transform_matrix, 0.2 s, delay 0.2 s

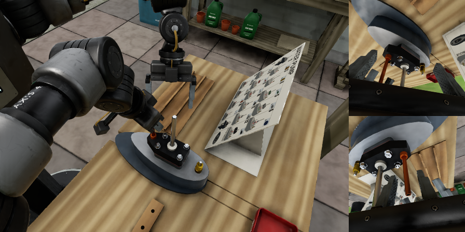R 448 197 1000, 17 41 -90, -92 39 0, 39. L 466 285 994, 15 -41 -90, 94 34 0, 110. Base. Camera 602 -128 1468, -18 61 -77, 94 34 5
right matrix: -0.348 -0.922 0.171 0.448 -0.828 0.388 0.405 0.197 -0.440 0.000 -0.898 1.000; gripper: 0.039
left matrix: -0.309 0.940 0.149 0.466 0.846 0.342 -0.408 0.285 -0.435 0.000 -0.901 0.994; gripper: 0.110
base: 0.000 0.000 0.000

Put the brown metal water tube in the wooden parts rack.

right matrix: -0.349 -0.921 0.171 0.448 -0.828 0.388 0.405 0.198 -0.440 0.000 -0.898 1.000; gripper: 0.036
left matrix: -0.309 0.939 0.149 0.466 0.846 0.343 -0.409 0.285 -0.435 0.000 -0.901 0.994
